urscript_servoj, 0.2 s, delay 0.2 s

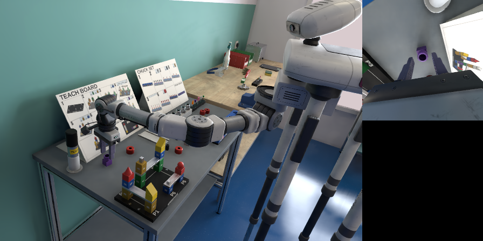R joints -60 91 92 67 88 89 102, 811 285 937, 0 -1 -100, 95 -32 0, 46. Torso joints 677. Base. Camera 292 1009 1579, 26 -85 -47, -93 -35 12
servoj([-1.0539, 1.5938, 1.5978, 1.1751, 1.5316, 1.5517, 1.7810])
rq_move(148)
set_torso([0.677])
set_base([0.000, 0.000, 0.0000])

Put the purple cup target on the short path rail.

servoj([-1.0528, 1.5468, 1.6309, 1.1711, 1.5619, 1.5013, 1.7831])
